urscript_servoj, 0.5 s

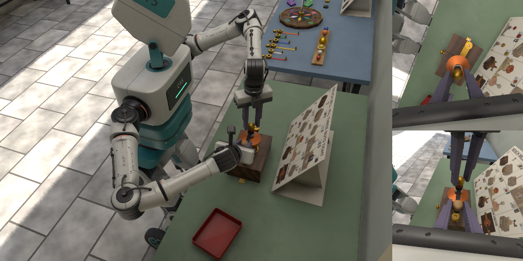R joints 80 60 -78 110 -53 55 -52, 429 -76 201, 0 82 -57, 100 0 0, 29. L joints 117 13 -101 89 117 -87 20, 430 10 222, 0 0 -100, 80 61 0, 35. Torso joints 327. Base. Camera 650 -856 1093, -33 62 -71, 92 39 -8
servoj([1.3907, 1.0538, -1.3549, 1.9237, -0.9233, 0.9645, -0.9116]) # right
rq_move(197) # right
servoj([2.0447, 0.2281, -1.7547, 1.5532, 2.0374, -1.5151, 0.3483]) # left
rq_move(184) # left
set_torso([0.327])
set_base([0.000, 0.000, 0.0000])

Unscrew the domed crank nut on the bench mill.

servoj([1.3921, 1.0539, -1.3541, 1.9239, -0.9226, 0.9659, -0.9100]) # right
servoj([1.9462, 0.2353, -1.6272, 1.5493, 1.9369, -1.6141, -0.7974]) # left
set_torso([0.326])
set_base([0.000, 0.000, 0.0002])
